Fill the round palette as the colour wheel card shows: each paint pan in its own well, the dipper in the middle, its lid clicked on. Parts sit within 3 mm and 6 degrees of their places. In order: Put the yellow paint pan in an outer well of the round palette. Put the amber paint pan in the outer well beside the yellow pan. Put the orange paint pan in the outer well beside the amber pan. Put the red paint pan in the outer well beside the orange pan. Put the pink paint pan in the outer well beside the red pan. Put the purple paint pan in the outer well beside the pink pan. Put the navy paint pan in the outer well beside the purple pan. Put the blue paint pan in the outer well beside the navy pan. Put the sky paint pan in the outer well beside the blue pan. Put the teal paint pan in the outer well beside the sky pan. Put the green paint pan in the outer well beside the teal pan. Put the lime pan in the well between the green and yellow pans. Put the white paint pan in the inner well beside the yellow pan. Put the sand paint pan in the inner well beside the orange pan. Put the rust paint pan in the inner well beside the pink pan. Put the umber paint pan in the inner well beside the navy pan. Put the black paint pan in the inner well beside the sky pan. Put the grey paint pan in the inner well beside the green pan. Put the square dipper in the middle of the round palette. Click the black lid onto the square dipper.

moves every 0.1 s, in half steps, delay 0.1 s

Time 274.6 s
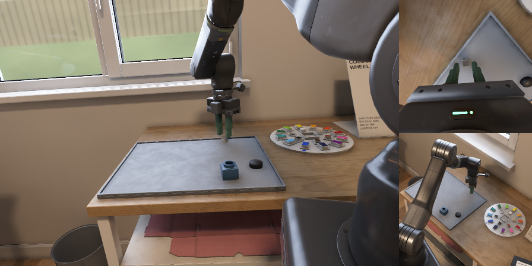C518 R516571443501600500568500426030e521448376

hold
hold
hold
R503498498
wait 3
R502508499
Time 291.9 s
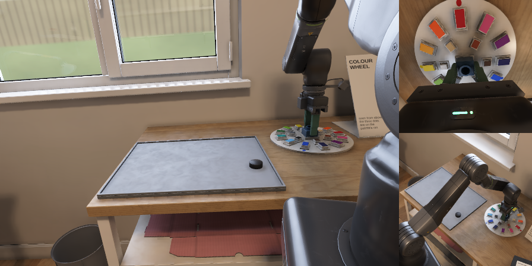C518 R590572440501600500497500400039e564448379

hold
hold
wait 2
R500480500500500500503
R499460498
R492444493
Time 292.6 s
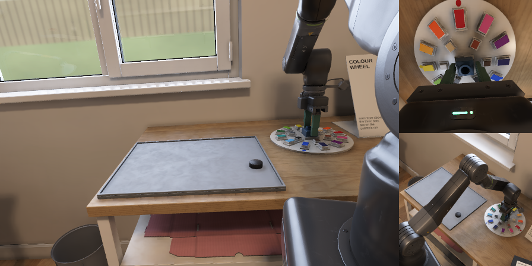C518 R590571440501600500497500400047e564447379

R483442485500498500500
R463456468500496500500
R442478451500494500500
R421492437500492500500
R409496426500490500500
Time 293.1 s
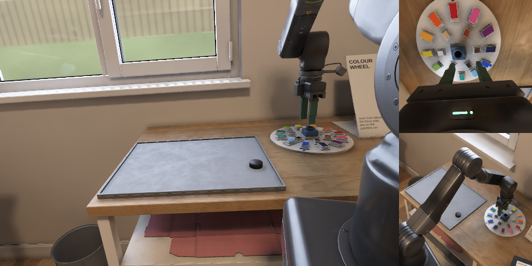C518 R580560432501600501501501400050e556434370

R404498420500490500500
R404498417498490501500
R405498419498490501500
R404500420500490500500
R405504422500490500500
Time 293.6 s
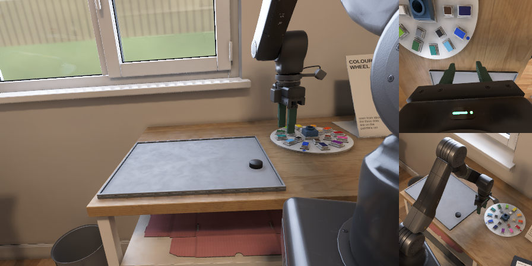C518 R557559414501600500509500400050e545425361

R409508424498490501500
R423518435500492503500
R441530449500494503500
R465538467500496500500
R484538482500498500500
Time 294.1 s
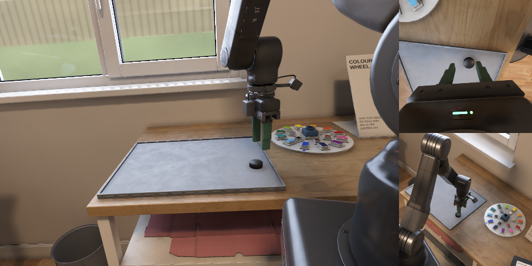C518 R535564396500600501517501401050e530422355

R495530494
R500522497
R502510499
hold
hold
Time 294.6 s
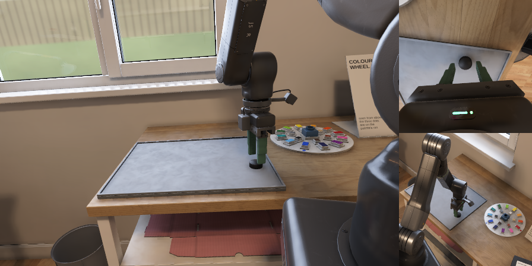C518 R533571394501600500518500402050e527427359

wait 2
R500510497
R499522498
R499524498
R499516498
R502508499
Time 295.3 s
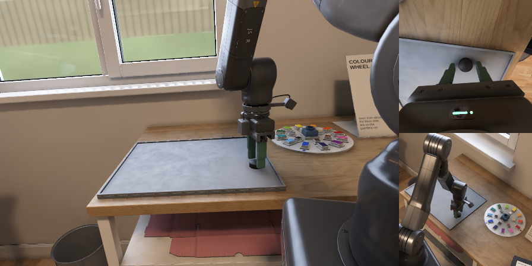C518 R533575394501600500518500402050e526429362

hold
hold
R500498497500500500474
hold
hold
hold
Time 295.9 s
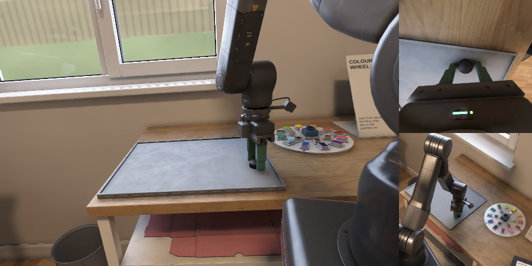C518 R533576394501600500518500402050e526430363

hold
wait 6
R503498498
hold
hold
hold
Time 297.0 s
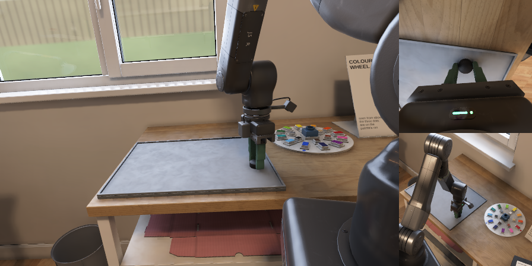C518 R533576394501600500518500402035e526430363

R503482500
R508464504
R522448516500502500500
R539446528500504500500
R561460547500506500500
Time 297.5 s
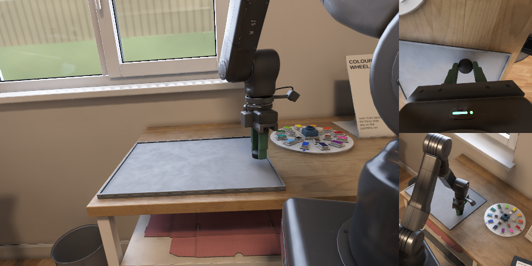C518 R536568397501600500517500401035e529426359

R579480561500508500500
R589494570500510500500
R590498572500510500500
R590498572502510499500
R590498572502510499500
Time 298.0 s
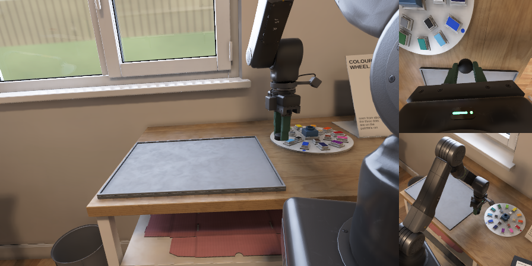C518 R558564414500600500509500400035e543427363

R590498572502510499500
R590498572502510499500
R587500572500510500500
R581500567500508500500
R564500551502506499500
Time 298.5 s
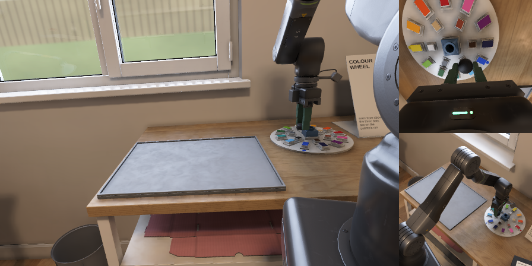C518 R581564433500600500500500400035e557437372

R544500534502504499500
R523500517
R509502506
hold
hold
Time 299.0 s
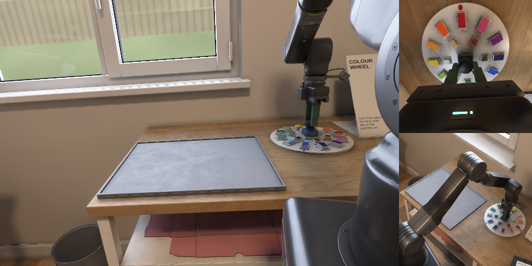C518 R590565440500600500498500400035e563443376

hold
hold
R499498498
hold
R499498498
hold
R499498498
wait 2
R499502498
R500506497
R500508497
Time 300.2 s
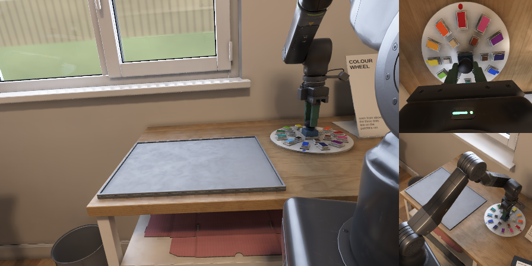C518 R589565440500600500498500400035e563443377

R500508497
R499506496
R499506496
hold
hold
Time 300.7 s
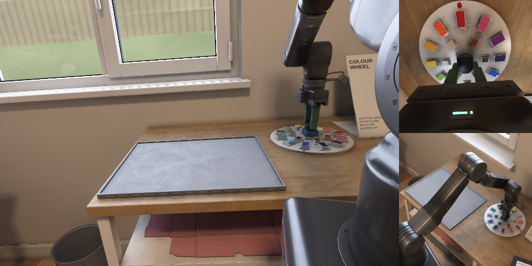C518 R590567440500600500498500400035e563444377

hold
R499502498
R500506500
R500508500
R500510497
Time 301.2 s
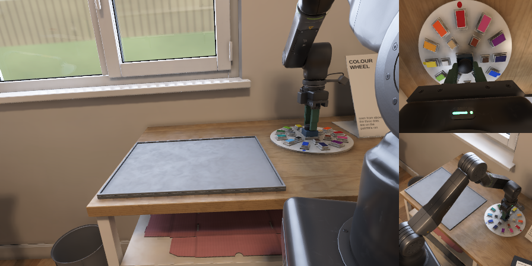C518 R589568440500600500498500400035e563445378

R500512497
R500514497
hold
hold
R500506497
R500500497
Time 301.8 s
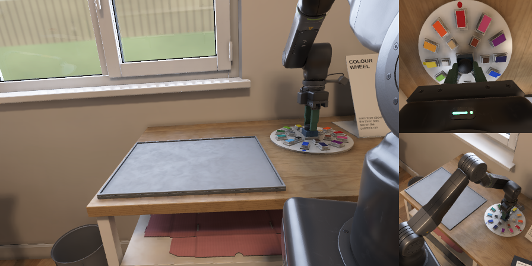C518 R590568440500600500498500400035e564445378

R500496497
R500492497
hold
hold
hold
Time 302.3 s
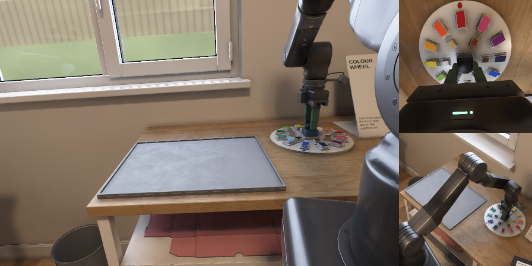C518 R590567440500600501498501400035e563445377

R499500498
R499504498
R499504498
R499502498500502500514
R499500498500502500508
R499500498500500500500
hold
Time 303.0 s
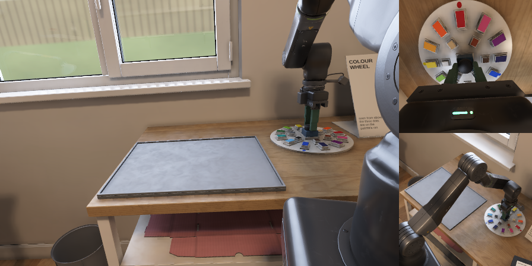C518 R590568440501600500497500400035e563445378

hold
hold
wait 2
R500482497
R499462496
R496436488
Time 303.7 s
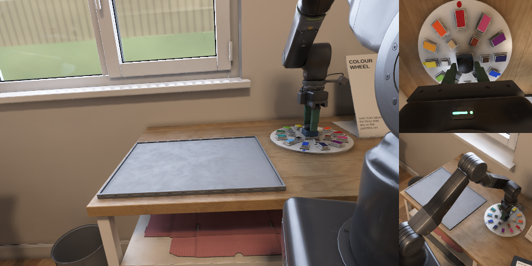C518 R589567440501600500497500400043e563445377

R493422478
R491414462
R488416448
R486430443
R486448445
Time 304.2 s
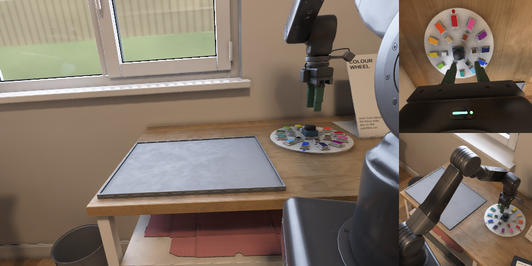C518 R587548433501600501497501400043e561430365

R489466456
R493480470
R498492484
R500496493
R500498497
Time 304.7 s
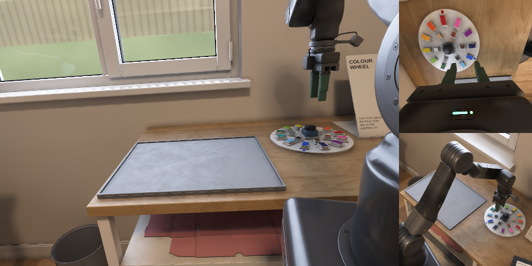C518 R585539423501600501497501400043e559421356

hold
hold
hold
hold
hold
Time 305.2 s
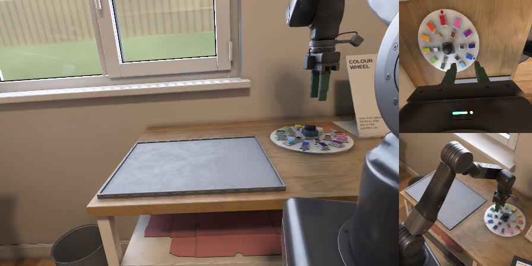C518 R585539423501600500497500400043e559421356

hold
hold
hold
hold
hold
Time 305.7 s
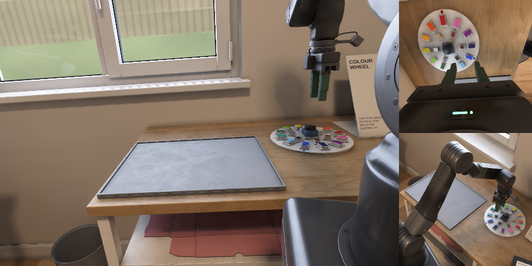C518 R585539423501600500497500400043e559421356

done
